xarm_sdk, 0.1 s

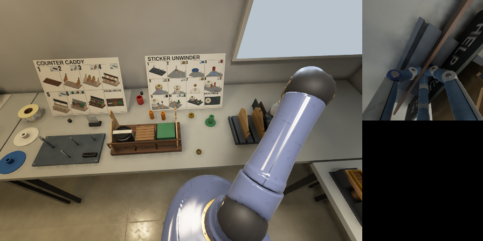R 489 -350 42, -1 -3 -100, 0 100 -3, 2, tips 0 -11 147, 7 5 145, -5 5 146. Base. Camera 14 147 743, 60 -3 -80, -5 -100 0
arm.set_servo_cartesian([489.4, -349.5, 41.8, -178.3, -0.4, 179.8])
arm.set_gripper_position(12)
arm.move_thumb(0.0, -11.4, 146.8)
arm.move_index(6.6, 5.4, 145.2)
arm.move_middle(-4.6, 5.4, 145.8)
base.move(0.0, 0.0, 0.0)

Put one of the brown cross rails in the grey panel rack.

arm.set_servo_cartesian([489.5, -349.6, 43.5, -178.3, -0.4, 179.8])
arm.set_gripper_position(13)
arm.move_thumb(0.0, -12.4, 146.8)
arm.move_index(7.6, 5.4, 145.2)
arm.move_middle(-5.6, 5.4, 145.9)
base.move(0.2, -0.1, 0.0)
